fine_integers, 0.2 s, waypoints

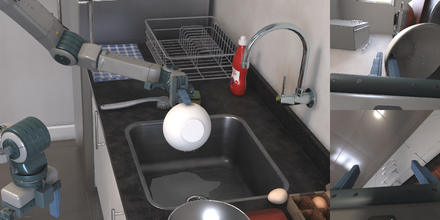R 725 -239 1085, 0 0 -100, 0 100 0, 110. L 701 434 1055, 70 -71 7, 5 -5 -100, 11. Camera 1368 -842 1847, -44 75 -49, 85 52 4
72457,-23914,108466,6,-31391,39,11000,70056,43356,105465,-6970,16973,-18123,1089

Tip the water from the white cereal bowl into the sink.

72417,-23925,108496,3,-31403,26,11000,70065,43312,105661,-6935,16906,-18167,15
